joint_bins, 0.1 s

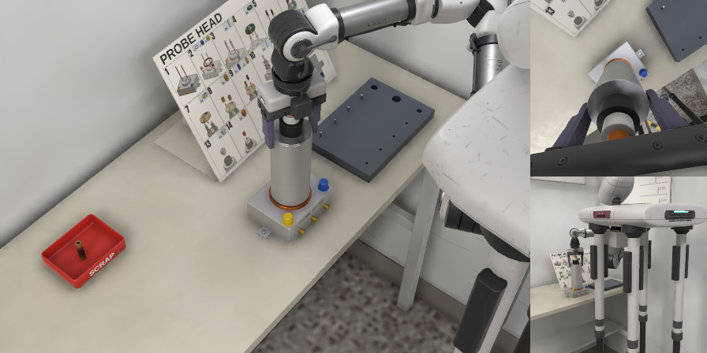R joints 61 109 -76 126 -67 90 86, 600 43 220, 0 0 -100, -32 -95 0, 77. Torso joints 687. Base. Camera -97 766 1258, 48 -45 -76, -70 -72 -1

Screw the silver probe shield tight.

128 128 128 128 128 128 173 164 128 128 128 128
